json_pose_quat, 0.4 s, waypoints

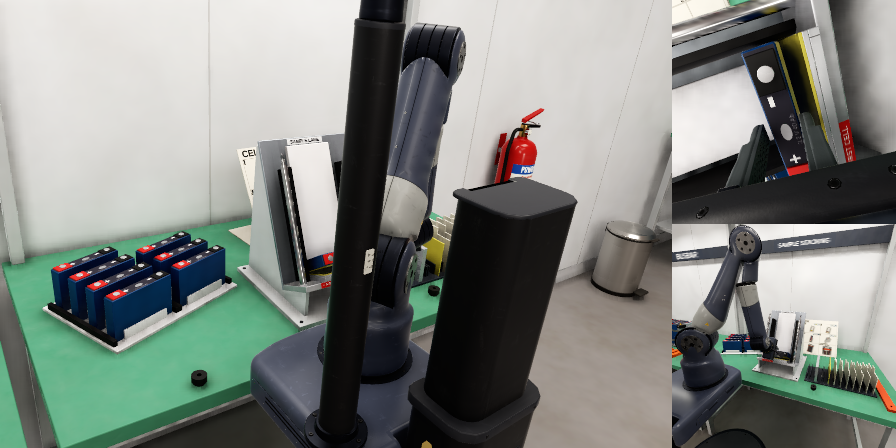R 356 -197 144, 81 -2 -58, -58 2 -81, 32. Base. Camera -506 548 704, 71 -58 -40, -60 -80 8
{"arm": {"position": [0.356, -0.197, 0.144], "rotation": [0.322, -0.618, 0.639, -0.325], "gripper": 0.032}, "base": [0.000, 0.000, 0.000]}

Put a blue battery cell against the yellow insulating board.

{"arm": {"position": [0.333, -0.197, 0.161], "rotation": [0.323, -0.618, 0.639, -0.325], "gripper": 0.031}}
